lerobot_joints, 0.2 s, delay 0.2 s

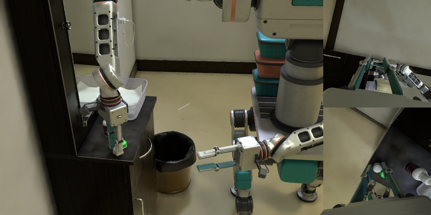R joints -3 107 -38 106 106 -39 69, 340 -643 29, 0 0 -100, -77 -64 0, 31. L joints 35 -10 -87 59 -125 -25 -109, 386 -349 24, 35 -94 0, 0 0 100, 42. Torso joints 180. Camera 1382 -346 864, -84 -11 -54, -11 99 -3
{"right_j1.pos": -3.0, "right_j2.pos": 107.2, "right_j3.pos": -37.5, "right_j4.pos": 105.9, "right_j5.pos": 106.0, "right_j6.pos": -38.8, "right_j7.pos": 69.3, "right_grip.pos": 22, "left_j1.pos": 34.7, "left_j2.pos": -9.6, "left_j3.pos": -86.7, "left_j4.pos": 58.7, "left_j5.pos": -125.4, "left_j6.pos": -24.6, "left_j7.pos": -109.0, "left_grip.pos": 29, "t1.pos": 179.8}

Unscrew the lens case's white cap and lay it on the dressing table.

{"right_j1.pos": -10.0, "right_j2.pos": 105.8, "right_j3.pos": -23.7, "right_j4.pos": 114.0, "right_j5.pos": 96.2, "right_j6.pos": -46.9, "right_j7.pos": 92.8, "right_grip.pos": 14, "left_j1.pos": 34.7, "left_j2.pos": -9.6, "left_j3.pos": -86.8, "left_j4.pos": 58.7, "left_j5.pos": -125.4, "left_j6.pos": -24.5, "left_j7.pos": -109.0, "left_grip.pos": 29, "t1.pos": 179.8}
